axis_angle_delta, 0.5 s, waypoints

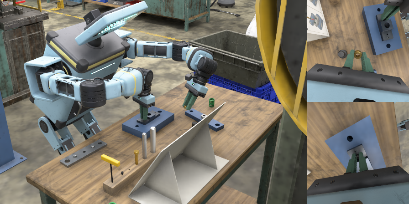R 408 -4 63, 0 0 -100, -96 28 0, 9. L 574 109 120, -24 -41 -88, -87 50 0, 22. Base. Camera 1330 -1248 940, -51 73 -46, 82 57 -1

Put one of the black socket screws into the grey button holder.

right position: 0.0 0.0 -0.2; rotation: -0.81 0.00 -0.59 0.2; gripper: 2.4
left position: 0.0 0.0 0.0; rotation: -0.01 -0.01 1.00 0.7; gripper: 0.0
base: 0.0 0.0 0.0
